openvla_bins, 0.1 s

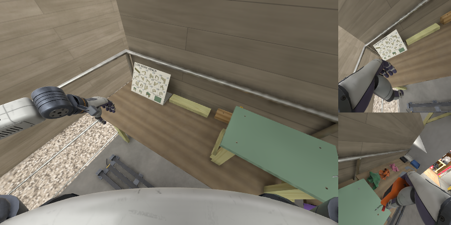R 620 119 267, 17 51 84, 97 6 -24, 37, tips 13 13 128, 20 66 127, -1 66 130, -10 41 57, -22 41 52. L -289 16 537, 0 62 79, -26 76 -59, 54, tips 15 -13 125, 21 -81 126, 4 -82 125, -13 -81 122, -27 -84 109. Base. Head 0 52. Camera 845, 0 -62 -79

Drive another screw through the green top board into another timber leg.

127 134 127 129 130 130 60 128 128 128 128 128 128 128 128 128 128 128 128 128 128 128 128 128 128 128 128 128 142 128 128 128 128 128 128 128 128 128 128 128 128 128 128 128 128 128 128 128 128
